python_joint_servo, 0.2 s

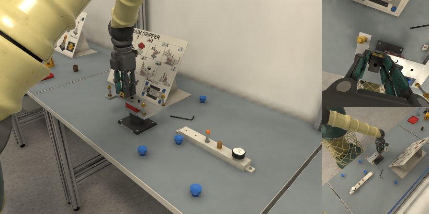R joints 133 14 32 109 -50 -44 71, 689 -57 130, 0 0 -100, -28 -96 0, 39. Torso joints 642. Camera -61 -647 576, 76 44 -48, 50 -87 -1
arm.servo_j([2.314, 0.240, 0.560, 1.903, -0.866, -0.765, 1.239])
arm.gripper.move(0.039)
torso.move(0.642)

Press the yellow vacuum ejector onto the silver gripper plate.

arm.servo_j([2.315, 0.239, 0.559, 1.904, -0.868, -0.763, 1.241])
arm.gripper.move(0.042)
